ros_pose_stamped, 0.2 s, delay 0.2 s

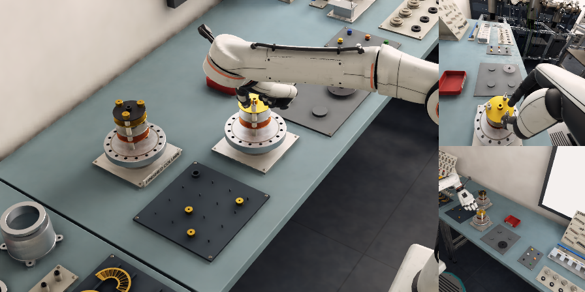R 590 -95 167, 37 -21 -91, -49 -87 0, 9, tips 22 45 176, 22 89 178, 9 61 104, -14 57 92, -31 57 81. Base. Camera 3 968 1079, 41 -63 -66, -86 -51 -5
pose: {position: {x: 0.5902, y: -0.0951, z: 0.1669}, orientation: {x: 0.945, y: -0.248, z: 0.208, w: 0.055}}
gripper: {position: 0.0094}
thumb: {thumb_x: 0.0218, thumb_y: 0.0445, thumb_z: 0.1762}
index: {index_x: 0.0216, index_y: 0.0889, index_z: 0.1780}
middle: {middle_x: 0.0090, middle_y: 0.0615, middle_z: 0.1044}
ring: {ring_x: -0.0137, ring_y: 0.0566, ring_z: 0.0917}
little: {little_x: -0.0310, little_y: 0.0566, little_z: 0.0808}
base: {forward: 0.0000, left: 0.0000, turn_left: 0.000}

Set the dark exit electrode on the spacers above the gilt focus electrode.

pose: {position: {x: 0.5894, y: -0.0961, z: 0.1924}, orientation: {x: 0.945, y: -0.248, z: 0.208, w: 0.055}}
thumb: {thumb_x: 0.0217, thumb_y: 0.0444, thumb_z: 0.1763}
index: {index_x: 0.0216, index_y: 0.0883, index_z: 0.1779}
middle: {middle_x: 0.0088, middle_y: 0.0618, middle_z: 0.1052}
ring: {ring_x: -0.0138, ring_y: 0.0568, ring_z: 0.0936}
little: {little_x: -0.0300, little_y: 0.0566, little_z: 0.0828}
base: {forward: 0.0001, left: 0.0000, turn_left: 0.000}
